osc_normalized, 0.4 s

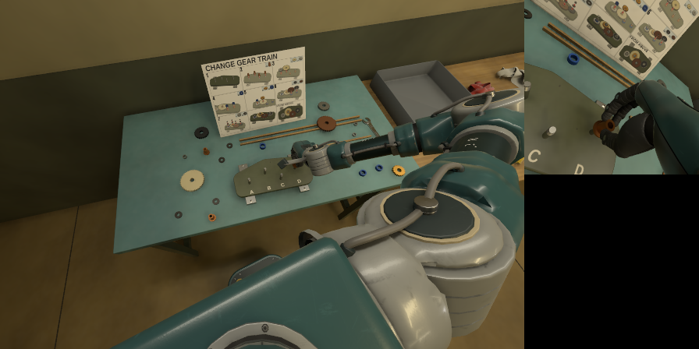R 405 -322 939, 2 -3 -100, 96 -29 3, 10, tips 15 34 123, 24 59 125, 6 59 125, -10 43 56, -22 42 51. Base. Camera 108 -33 1616, 40 -19 -90, -43 -90 0

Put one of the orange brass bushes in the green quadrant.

[0.002, 0.003, -0.143, -0.019, -0.006, 0.014, 1.00, 0.000, 0.000, 0.000, 0.000, 0.000, 0.000, 0.000, 0.000, 0.000, 0.000, 0.000, 0.000, 0.000, 0.000, 0.000, 0.000, 0.000, 0.000]
